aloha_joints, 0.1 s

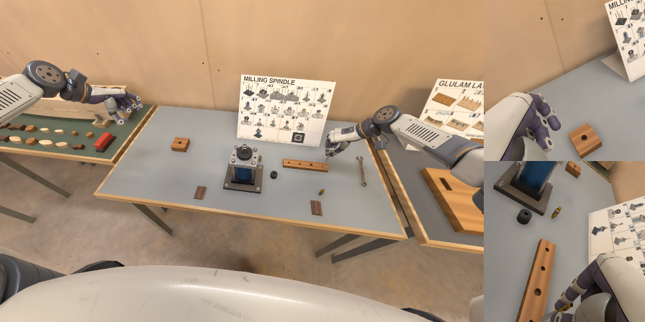R joints 76 46 -93 60 125 -60 -75, 629 -292 104, 0 0 -100, 26 97 0, 0, tips 15 39 125, 16 55 126, 6 45 63, -10 43 56, -22 41 51. L joints 83 77 -83 80 117 -56 -9, 570 454 257, -7 -39 -92, -99 17 0, 30, tips 16 -16 107, 16 -78 108, 6 -43 74, -10 -40 66, -22 -39 59. Torso joints 705. Camera 124 10 649, 61 8 -79, 13 -99 0
[1.440, 1.352, -1.452, 1.392, 2.037, -0.973, -0.155, 0.31, 0.016, -0.016, 0.107, 0.016, -0.078, 0.108, 0.006, -0.043, 0.074, -0.010, -0.040, 0.066, -0.022, -0.039, 0.059, 1.332, 0.800, -1.617, 1.044, 2.185, -1.050, -1.317, 0.00, 0.015, 0.039, 0.125, 0.016, 0.055, 0.126, 0.006, 0.045, 0.063, -0.010, 0.043, 0.056, -0.022, 0.041, 0.051, 0.705]

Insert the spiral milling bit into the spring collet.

[1.440, 1.354, -1.452, 1.394, 2.037, -0.973, -0.155, 0.31, 0.016, -0.015, 0.107, 0.016, -0.078, 0.108, 0.006, -0.043, 0.074, -0.010, -0.040, 0.066, -0.021, -0.039, 0.059, 1.345, 0.818, -1.624, 1.093, 2.169, -1.022, -1.261, 0.00, 0.016, 0.050, 0.122, 0.018, 0.044, 0.123, 0.006, 0.045, 0.063, -0.010, 0.043, 0.056, -0.021, 0.040, 0.051, 0.705]
